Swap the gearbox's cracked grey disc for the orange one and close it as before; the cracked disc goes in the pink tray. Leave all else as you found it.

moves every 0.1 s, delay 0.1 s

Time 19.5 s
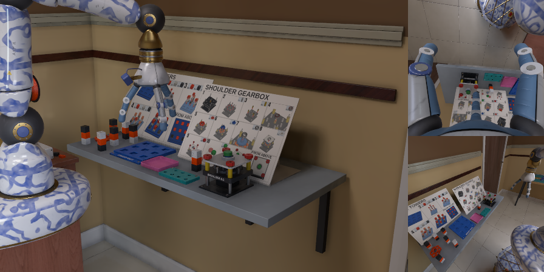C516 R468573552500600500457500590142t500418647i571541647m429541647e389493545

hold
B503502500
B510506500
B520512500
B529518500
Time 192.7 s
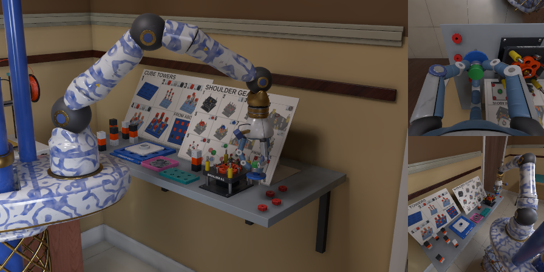C516 R538609579500600500469501595027t500479646i518511646m481511646e463516567

R483455526t500510496m512494494
R478462532
R475470536
R472484541
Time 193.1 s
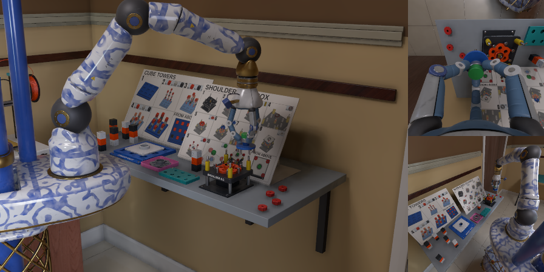C516 R529593592501600499469501595026t500479646i519511646m482511645e453507573

R473501541
R480521530
R488534518
R495533507
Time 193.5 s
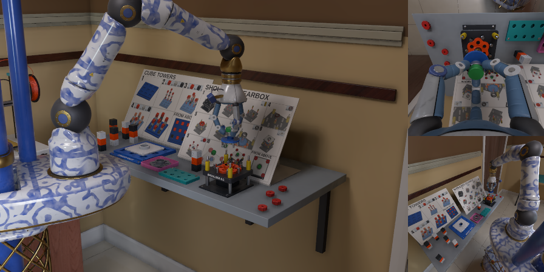C516 R520600605500600499469501595026t500479646i519511646m482511645e451505578

R499523502501500500500
R499513500
R500506500
hold
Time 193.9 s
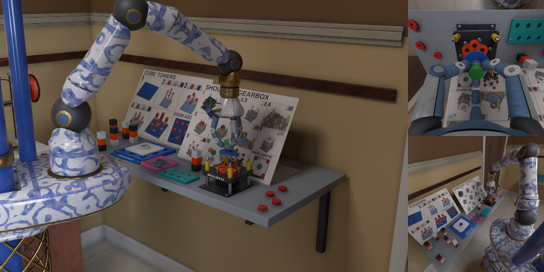C516 R520607605500600500469500595026t500479646i519511646m482511645e453507578

hold
hold
R500507500
R500514500500501500500
R500514500
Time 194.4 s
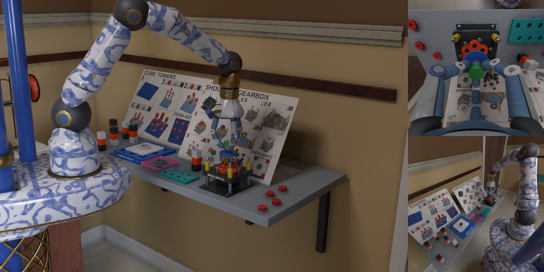C516 R520609605500600500469500595026t500479646i519511646m482511645e454508578

R500511500
R500510500
R500511500
R500510500
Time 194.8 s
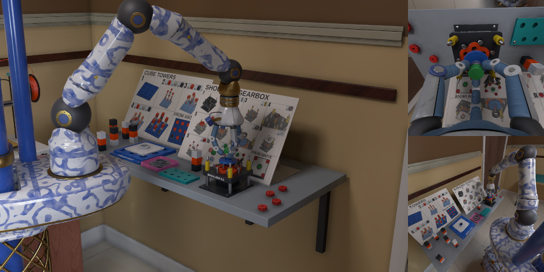C516 R520614606500600500469500595026t500479646i519511646m482511645e457509578

R500508499
R500506499
R500505500
hold
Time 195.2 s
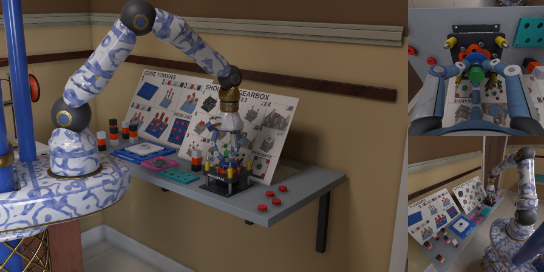C516 R520618605500600500469500595026t500479646i519511646m482511645e458510578

hold
hold
Rt500505498i493496497m505497498
R500499500t500501500i499500500m501500500
Rt500499500i501500500m499500500
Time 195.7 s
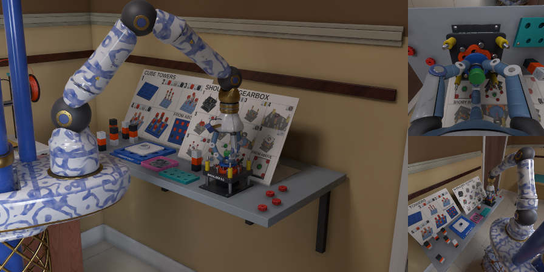C516 R520618605500600500469500595027t500479646i519511646m481511646e458510578

Rt500498500i502501500m499501500
Rt500498500m498501500
Rt500497500i502501500m498501500
Rt500493500i505503500m494503500
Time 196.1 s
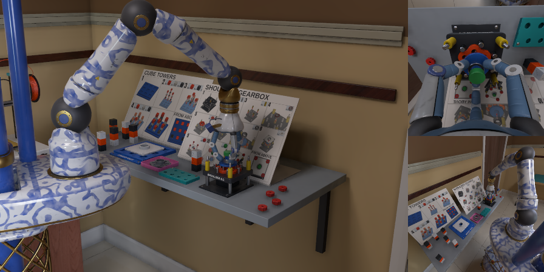C516 R520618606500600500469500595031t500476646i521512646m480512646e458510578

Ri506503500
hold
R500496500t500498500
R500486500
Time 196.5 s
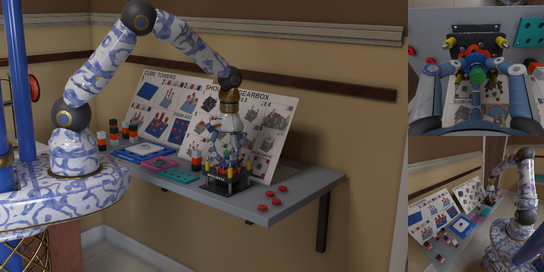C516 R520618605500600500469500595044t500470646i526515646m474515646e458510578

R499474501t500495500i504502500m495503500
R495463504
R488463512i503502500
R476476527t500499500
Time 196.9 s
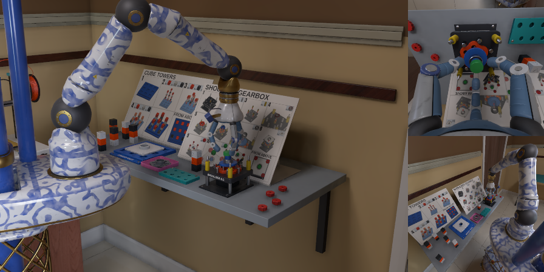C516 R519606607500600500470500595052t500465646i529517646m470517646e450505579

R466492538
R462501542
R461505542
R462508541e491496510
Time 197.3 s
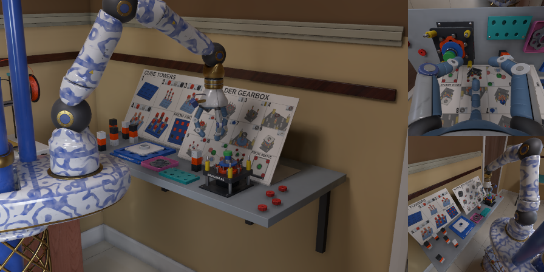C516 R504603622501600500469500595054t500465646i530517646m469518646e442501585

R462509541
R463510541
R463511541
R463512541
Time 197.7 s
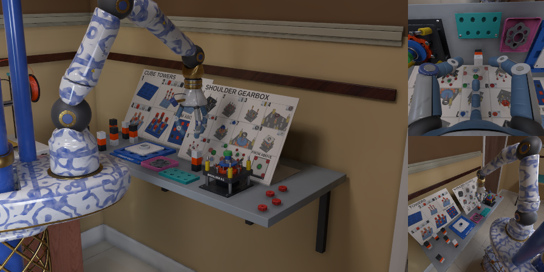C516 R488607640500600499469501595054t500465646i530517646m469518646e440500591

R463512540501499500500
R463513540
R463513540
R463514540
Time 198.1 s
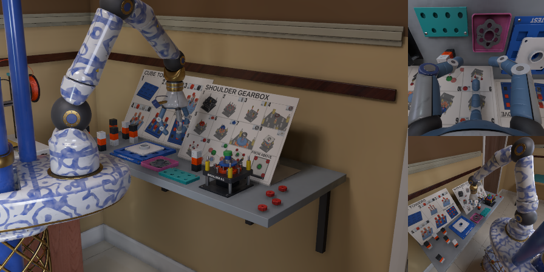C516 R471612656501600500469501595054t500465646i530517646m469518646e441502599

R463515540
R463516540
R464517540
R465518538
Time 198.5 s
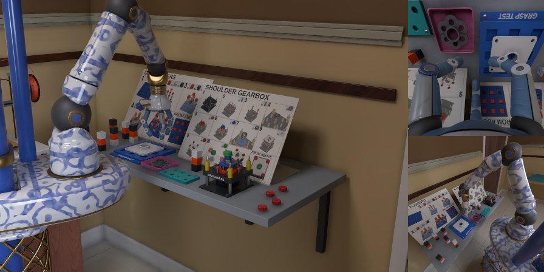C516 R455619673500600499469501595054t500465646i530517646m469518646e441507612

R469517532
R478513523
R487510514
R494507507
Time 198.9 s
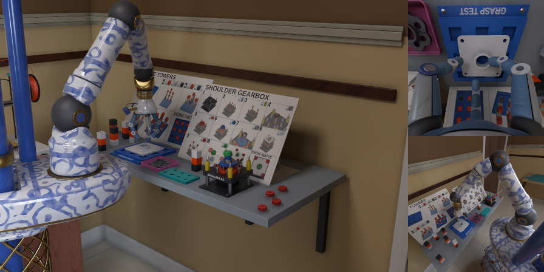C516 R443626685500600499469501595054t500465646i530517646m469518646e441512623

R498504503
hold
hold
hold
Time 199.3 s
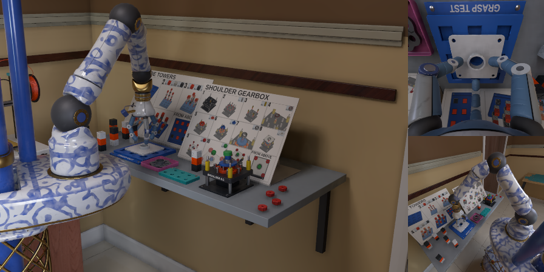C516 R442627687500600500469500595054t500465646i530517646m469518646e441513623

R499507500
R499515501t500502500i498499500m502499500
R500516500
R501512500t500505499i493496499m506496499
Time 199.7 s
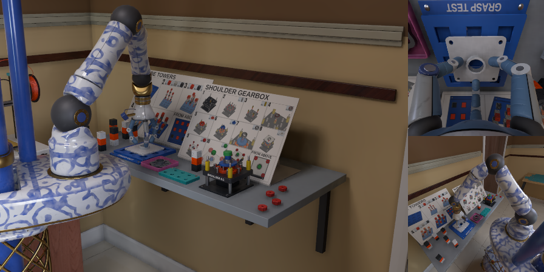C516 R442632687500600500469500595051t500466646i529517646m470517646e442515626

R500507500t500504500i497498500m503499500
R500504500t500509500i493496500m507496500
Rt500504501i497498501m503499501
Rt500504501m503498501
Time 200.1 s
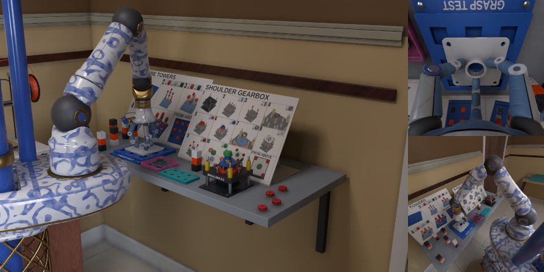C516 R442634687500600500469500595039t500473647i524514646m476514646e442516627

Rt500501500i500499500m500500501
Rt500505498i495497498m505497498
Rt500509496i489494495m510494495
Rt500511495i486492494m513492494
R501499500
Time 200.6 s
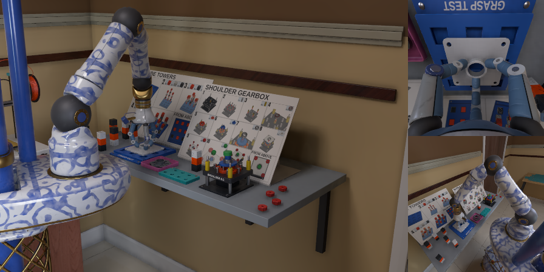C516 R442634687500600500469500595036t500474646i523514646m477513646e442516627

R504492496
R509484490
R519479479t500510497
R528478470
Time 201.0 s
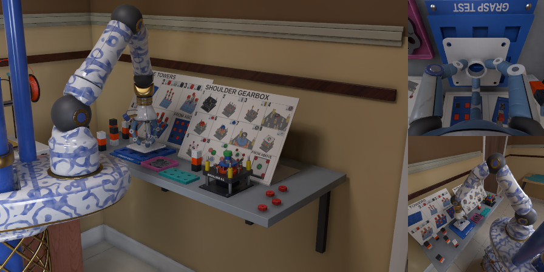C516 R446629682500600500469500595036t500475646i523514646m477513646e442512621

R533479465
R533481463
R533483463
R534483463
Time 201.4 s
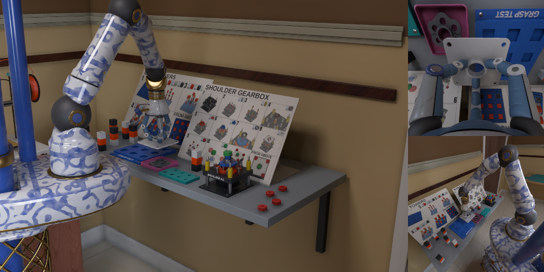C516 R461620667500600501469499595036t500475646i523514646m477513646e443505607

R535483463
R534484462
R534485463
R535486463
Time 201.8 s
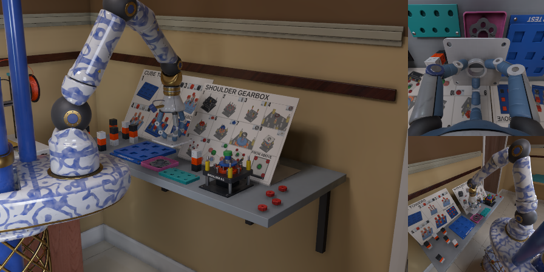C516 R476613651500600501469499595036t500475646i523514646m477513646e441502596

R535486463
R534487462
R534487462
R535487462
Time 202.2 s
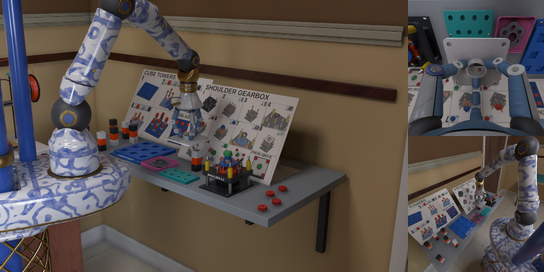C516 R491608636500600501469499595036t500475646i523514646m477513646e442501588

R535489462499500500500e509503483
R535490462
R536491461
R535493462
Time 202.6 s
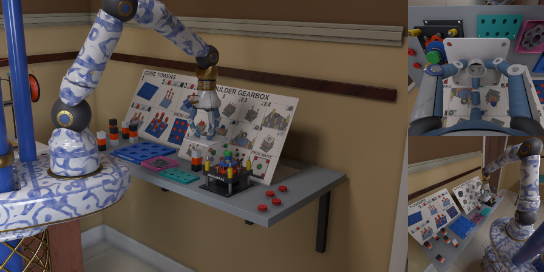C516 R507603620500600500468500595036t500475646i523514646m477513646e446502581

R533497464
R530502467
R521507477
R511509488t500510496i488492495m513494495
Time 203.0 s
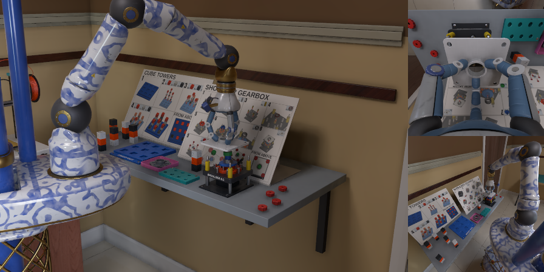C516 R519604607499600500468499595036t500475646i523514646m477513646e452506577

R504508496
R501505499
hold
hold
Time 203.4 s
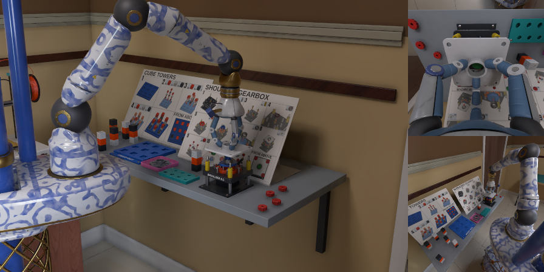C516 R520607605500600500469500595036t500475646i523513646m477514646e454507576

hold
R499506500
R499512500
R500514500
R500512499
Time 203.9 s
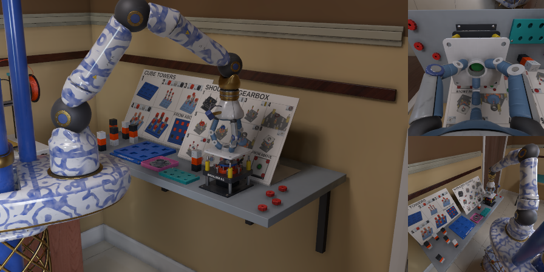C516 R520610605500600500469500595036t500475646i523513646m477514646e455508576

R500512499
R500511500
R500508500
R500505500
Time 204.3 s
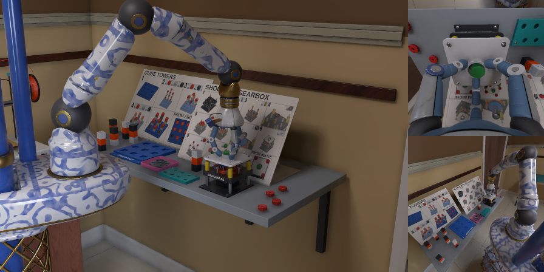C516 R520615605500600500469500595036t500475646i523513646m477514646e457509576

R500503500
hold
hold
Rt500505498i494496498m506496498
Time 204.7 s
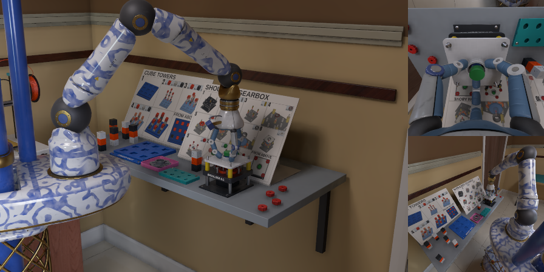C516 R520616605500600500469500595036t500475646i523513646m477514646e457510576

R500500500t500501500i499500500m501500500
Rt500499500i501500500m499501500
R500500500t500498500i501501500m499501500
Rt500498500i502501500m498501500
